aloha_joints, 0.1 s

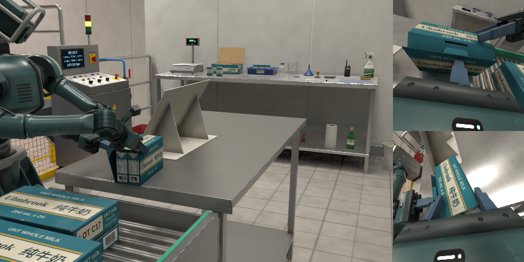R joints 72 51 -72 71 -47 66 -56, 572 -203 122, 14 84 -52, 91 -32 -27, 74. L joints 57 2 -90 100 -15 -83 -97, 486 -131 84, 93 -25 -28, -26 -97 0, 0. Torso joints 421. Base. Camera 945 -1456 471, -13 96 -23, 99 14 0
[0.999, 0.037, -1.564, 1.749, -0.270, -1.451, -1.694, 0.00, 1.249, 0.883, -1.249, 1.244, -0.822, 1.157, -0.977, 0.67, 0.421, 0.000, 0.000, 0.000]

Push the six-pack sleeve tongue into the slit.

[1.004, 0.036, -1.559, 1.736, -0.268, -1.438, -1.694, 0.01, 1.248, 0.885, -1.252, 1.250, -0.828, 1.154, -0.976, 0.66, 0.421, 0.000, 0.000, 0.000]
